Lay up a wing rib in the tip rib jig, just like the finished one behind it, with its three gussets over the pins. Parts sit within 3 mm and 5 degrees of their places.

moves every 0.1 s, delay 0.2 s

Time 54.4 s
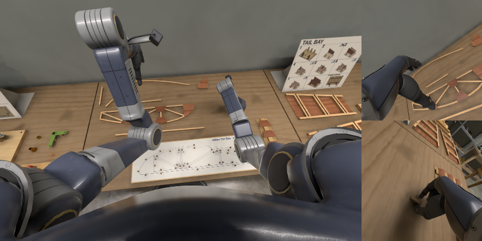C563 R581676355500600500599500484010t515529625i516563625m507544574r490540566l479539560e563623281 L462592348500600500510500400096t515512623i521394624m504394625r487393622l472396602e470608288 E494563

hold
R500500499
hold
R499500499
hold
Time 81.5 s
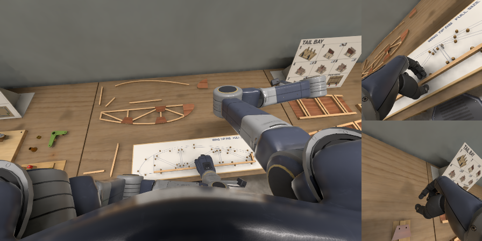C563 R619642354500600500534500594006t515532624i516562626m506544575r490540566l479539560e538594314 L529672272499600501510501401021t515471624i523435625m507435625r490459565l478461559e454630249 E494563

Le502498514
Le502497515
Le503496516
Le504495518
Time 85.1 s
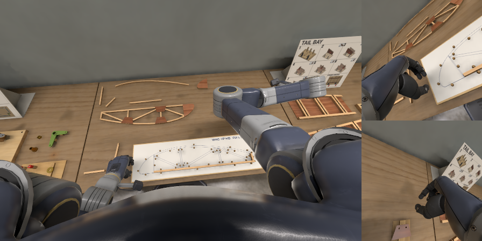C563 R619642354500600500534500594006t515532624i516562626m506544575r490540566l479539560e538594314 L440659270500600500513500401021t515471624i523435625m507435625r490460566l479461560e437582170 E494563

L459501498e489500501
L456502498e481501503
L454502497e483502503
L454502495e486503503
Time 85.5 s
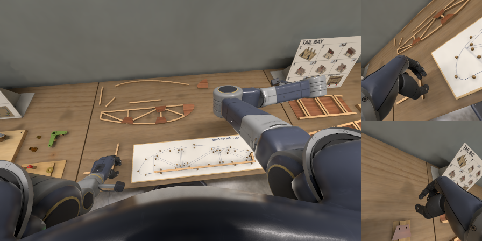C563 R619642354500600500534500594006t515532624i516562626m506544575r490540566l479539560e539594314 L423659269500600500512500401021t515471624i523435625m507435625r490460566l479461560e435582170 E494563

L453501495e486503504
L453502496e489509506
L458508498e496519510
L467516499500499500500e503527512
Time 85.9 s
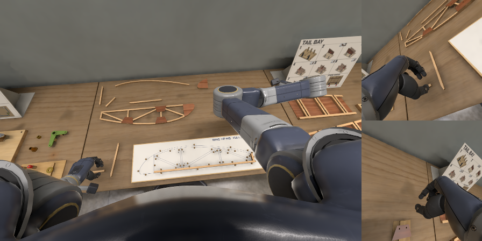C563 R619642354500600500534500594006t515532624i516562626m506544575r490540566l479539560e539594314 L402660267500600500512500401021t515471624i523435625m507435625r490460566l479461560e428584173 E494563

L482519498e510527511
L495517498e514523508
L500510499
L501503499
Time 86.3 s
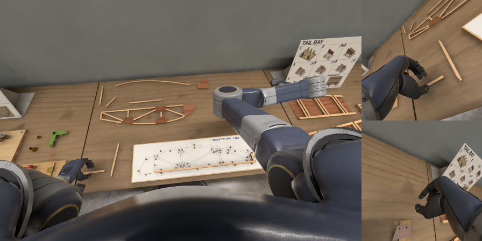C563 R619642354500600500534500594006t515532624i516562626m506544575r490540566l479539560e539594314 L393668267500600500513500401021t515471624i523435625m507435625r490460566l479461560e432595177 E494563

hold
hold
hold
L500501499e505504502
L500504499e509508504
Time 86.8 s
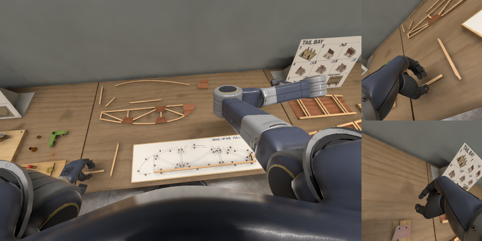C563 R619642354500600500534500594006t515532624i516562626m506544575r490540566l479539560e539594314 L393668267500600500513500401021t515471624i523435625m507435625r490460566l479461560e432595178 E494563

L500508499e509510505
L500510499
L500512499e504508504
L500512499
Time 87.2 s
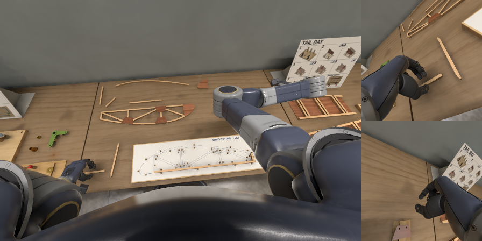C563 R619642354500600500534500594006t515532624i516562626m506544575r490540566l479539560e539594314 L393671267500600500513500401021t515471624i523435625m507435625r490460566l479461560e435599180 E494563

L500509499
L500505500
hold
hold
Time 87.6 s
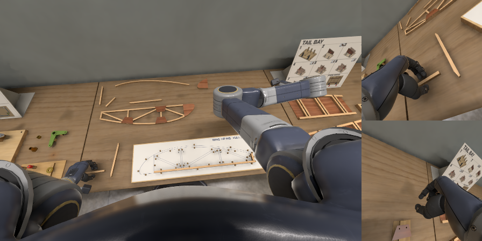C563 R619642354500600500534500594006t515532624i516562626m506544575r490540566l479539560e539594314 L393676267500600500513500401021t515471624i523435625m507435625r490460566l479461560e436601181 E494563

hold
Lt500496500i500504500m500505500
hold
Lt500496500i500504500m500505500
Lt500496500i500504500m500505500
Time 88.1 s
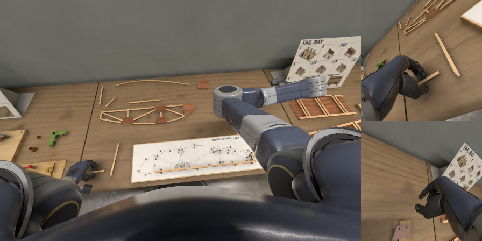C563 R619642354500600500534500594006t515532624i516562626m506544575r490540566l479539560e539594314 L393676267500600500513500401015t515468624i523438625m507439625r490460566l479461560e436601181 E494563

Li500504500m500505500
Lt499496500i500504500m500505500
Lt499496500i500504500m500506500
Lt500501500i500504500m500501499
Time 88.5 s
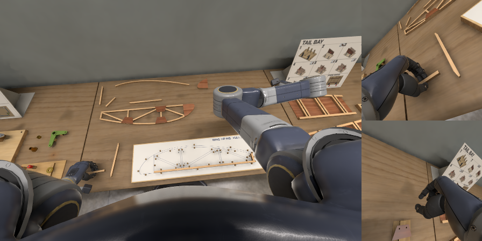C563 R619642354500600500534500594006t515532624i516562626m506544575r490540566l479539560e539594314 L393676267500600500513500401006t515465624i524443625m507444626r490460566l479461560e436601181 E494563

Lt500498500i500501500m500502499
Lt501493498i499501499m499503498r500500499l500499499
Lt501488496i499502498m499505498r500500497l500500497
hold
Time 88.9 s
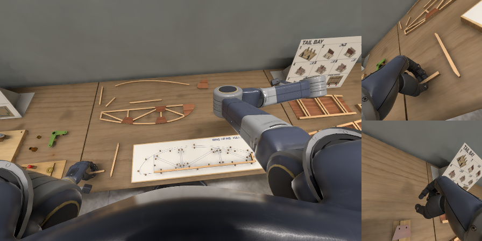C563 R619642354500600500534500594006t515532624i516562626m506544575r490540566l479539560e539594314 L393676267500600500513500401005t515465625i524444625m507446625r490460566l479461559e436601181 E494563

Lt500492497i500504499m500505498r500500497l501500497
L500495499i499505499r500500497
L500488499r500500497l501499498
L500477499t500492498r500500497l500500498
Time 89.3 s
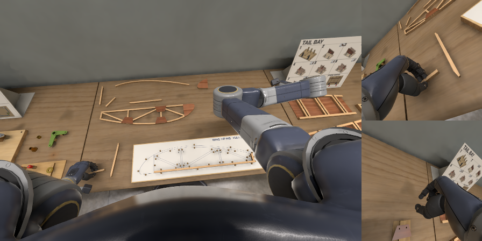C563 R619642354500600500534500594006t515532624i516562626m506544575r490540566l479539560e539594314 L393675267500600500513500401003t516463624i524444625m507446625r490460562l479461556e436601181 E494563

L501465499501501500500e507495495
L510465499501505500500r500499497l500500498e512499497
L524475503500510500500e515503501
L534486505500514500500e512503502
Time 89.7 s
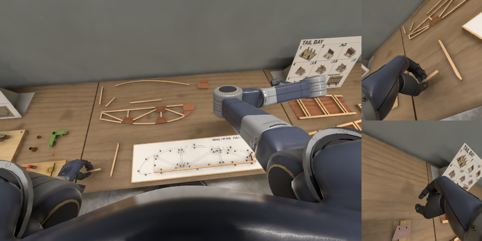C563 R619642354500600500534500594006t515532624i516562626m506544575r490540566l479539560e539594314 L395662267500600501510501400003t515463624i523445625m507446625r490460559l479461553e439599179 E494563

L538494506500517500500r499499499l500499499
L538499505500518499500
L537500504500517499500
L537500503500517499500r500499499l500499499
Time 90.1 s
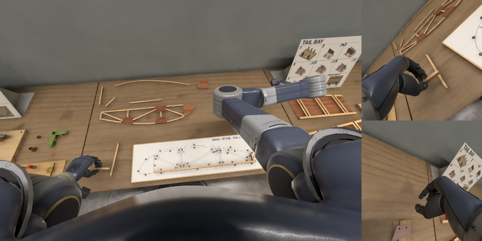C563 R619642354500600500534500594006t515532624i516562626m506544575r490540566l479539560e539594314 L410659270500600501486501401003t515463624i523445625m507446625r490459557l479460552e441598178 E494563

L537500503500517500500
L537500504500517500500
L537499505500517499500
L538499505500518499500
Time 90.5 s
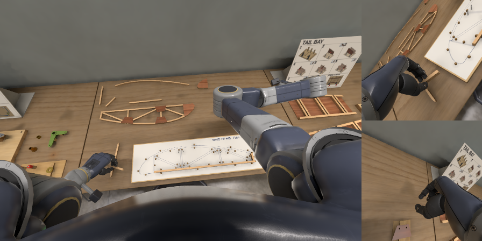C563 R619641354500600500534500594006t515532624i516562626m506544575r490540566l479539560e539594314 L427659272500600500461500408003t515463624i523445625m507446625r490458556l478459551e438596177 E494563

L539500504500517499500
L539501503500517499500
L538499505501517499500
L537499506501517500500
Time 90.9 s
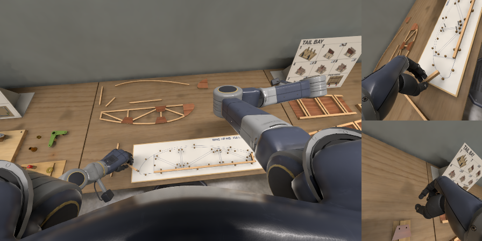C563 R619642354500600500534500594006t515532624i516562626m506544575r490540566l479539560e539594314 L444659274501600500438501422003t515463624i523445625m507446625r490458556l478459551e432599180 E494563

L536501505500517500500
L536502504500517499500t499491498m499504499r500499500
L537501505500517499500
L538500506500517500500
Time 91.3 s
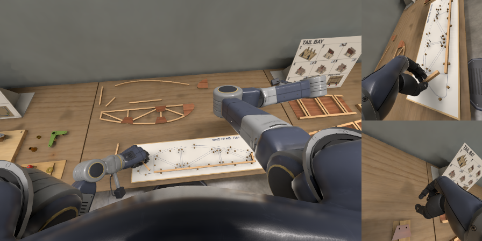C563 R619642354500600500534500594006t515532624i516562626m506544575r490540566l479539560e539594314 L460659277501600500419501441003t515463624i523445625m506446626r490458556l478459551e426606188 E494563

L539499505500517500500
L539499505500517499500
L539500505500517499500
L539501505500517499500
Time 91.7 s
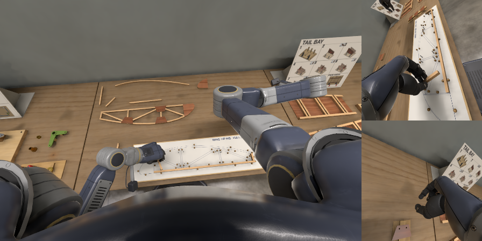C563 R619642354500600500534500594006t515532624i516562626m506544575r490540566l479539560e539594314 L477659279501600500407501464003t514463625i523445625m506446626r490457556l478459551e424617202 E494563

L538501505500517500500
L536505505500516500500
L532511504500515499500
L523515502500511499500
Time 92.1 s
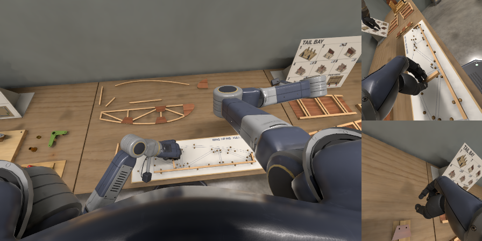C563 R619642354500600500534500594006t515532624i516562626m506544575r490540566l479539560e539594314 L494661282501600499401501489003t514463625i523445625m506446626r490457556l478459551e430626218 E494563

L509517500
L501513499
L498506499
hold
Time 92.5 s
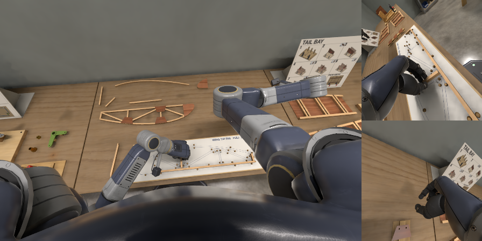C563 R619642354500600500534500594006t515532624i516562626m506544575r490540566l479539560e539594314 L500667283501600499400501499003t514463625i523445625m506446626r490457556l478459551e432628223 E494563

hold
hold
L500500499502499499500
L500500499503498498500
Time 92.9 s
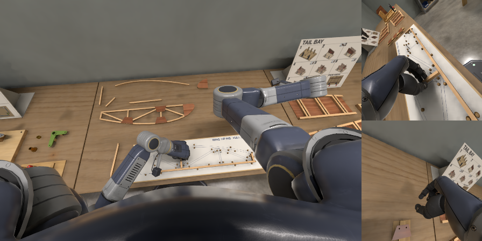C563 R619642354500600500534500594006t515532624i516562626m506544575r490540566l479539560e539594314 L500668283502600499400502499003t514463625i523445625m506446626r490457556l478459551e433628223 E494563

L500500499504498498500
L500499499504498498500
hold
hold
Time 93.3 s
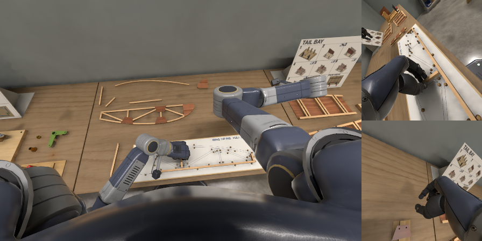C563 R619642354500600500534500594006t515532624i516562626m506544575r490540566l479539560e539594314 L501668283504600504400505496003t514463625i523445625m506446626r490457556l478459551e430627220 E494563

Lt500492497i500503499m500505497
hold
hold
L499501499
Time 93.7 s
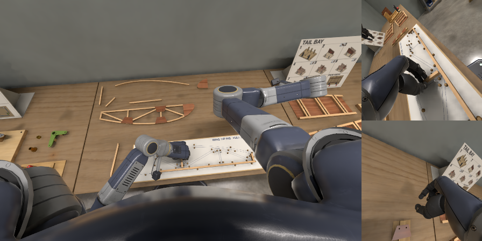C563 R619642354500600500534500594006t515532624i516562626m506544575r490540566l479539560e539594314 L501668283505600504400505496003t514463625i523445625m506446626r490457556l478459551e430627220 E494563

L499501500
L499502500500499500500
L499503499
L500504498
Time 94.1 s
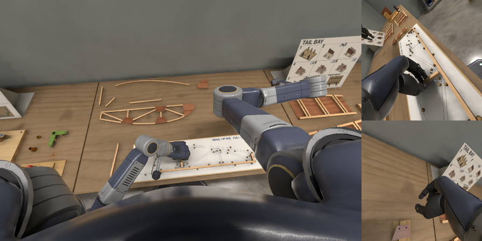C563 R619642354500600500534500594006t515532624i516562626m506544575r490540566l479539560e539594314 L500668283505600504400505495003t514463624i524445625m506446626r490457556l478459551e430627220 E494563

L500503498
L500503498
L500503498
L500503498
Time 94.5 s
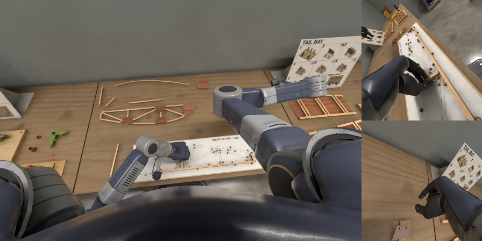C563 R619642354500600500534500594006t515532624i516562626m506544575r490540566l479539560e539594314 L500670283505600504400505495003t514463624i524445625m506446626r490457556l478459551e430627219 E494563

hold
L499501499
hold
hold
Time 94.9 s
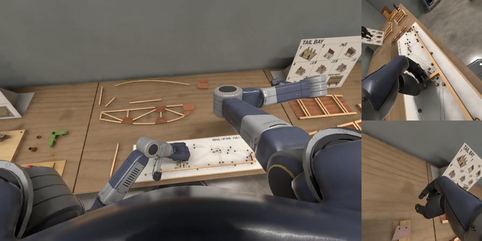C563 R619642354500600500534500594006t515532624i516562626m506544575r490540566l479539560e539594314 L501671283505600504400505495003t514463624i524445625m506446626r490457556l478459551e429626219 E494563

hold
Lt500496499i500502499m500502499
Lt500501500i500501500m500501500
Lt500502500i500498500m500499500
Lt500502500i500497500m500497500
